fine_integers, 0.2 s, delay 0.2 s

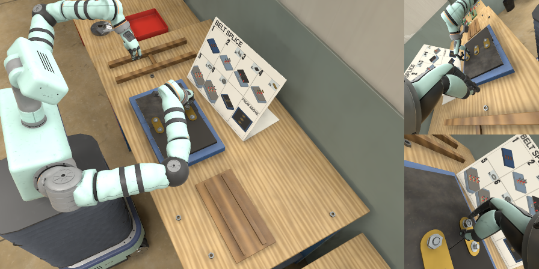R 586 15 910, 0 -2 -100, 87 49 -1, 19, tips 13 18 104, 13 61 105, 5 37 63. L 470 271 1004, -1 1 -100, -42 91 1, 0, tips 11 -41 102, 17 -35 103, 3 -39 104. Base. Camera 290 -717 1887, 25 50 -83, 90 -44 0
58554,1518,91022,15855,27016,-252,1871,1297,1777,10429,1304,6137,10494,549,3679,6261,47041,27066,100395,6751,-30590,-138,0,1096,-4145,10165,1729,-3486,10278,337,-3913,10403,0,0,0

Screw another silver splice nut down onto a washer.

58668,1546,90983,3413,31198,-109,1859,1333,1790,10427,1300,6109,10514,549,3683,6275,47022,27103,100382,6747,-30586,-143,0,1444,-4698,9937,1703,-3329,10185,363,-3721,10297,-3,-3,-1
